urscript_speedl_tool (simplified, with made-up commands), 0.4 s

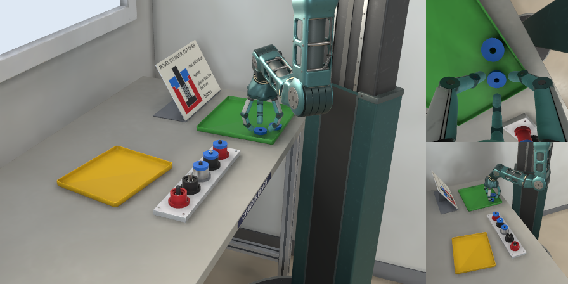R 150 722 1572, 0 100 0, -1 0 -100, 50, tips 0 -33 153, 29 17 152, -29 17 152. Base. Camera 1576, 0 45 90, 100 -1 0

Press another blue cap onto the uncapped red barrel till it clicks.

speedl(in_tool([0.000, -0.001, 0.030, 0.00, 0.00, 0.00]), a=5)
rq_move(170)
set_thumb([0.000, 0.000, 0.000])
set_index([0.000, 0.000, 0.000])
set_middle([0.000, 0.000, 0.000])
set_base([0.000, 0.000, 0.000])
